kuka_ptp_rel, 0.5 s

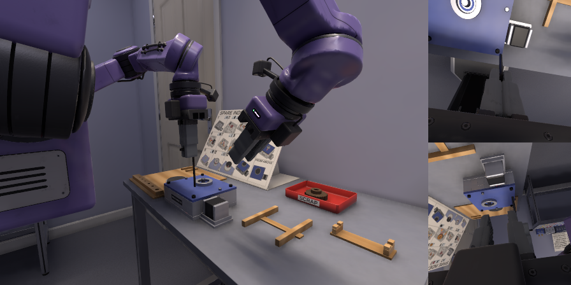R joints 170 7 -20 129 65 -77 63, 373 -215 175, 0 71 -71, -100 0 0, 24. L joints 119 7 82 106 -35 -92 -60, 333 -84 167, 0 -3 -100, -1 -100 3, 4. Torso joints 672. Base. Camera 86 -498 253, 61 78 -14, 79 -61 -2

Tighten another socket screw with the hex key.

R: PTP_REL {A1 -0.02, A2 0.07, A3 -0.11, A4 0.00, A5 -0.04, A6 -0.04, A7 -0.08}
L: PTP_REL {A1 -0.39, A2 -0.41, A3 -0.17, A4 -0.26, A5 -0.06, A6 -0.16, A7 -0.35}
L: GRIP(0.2)
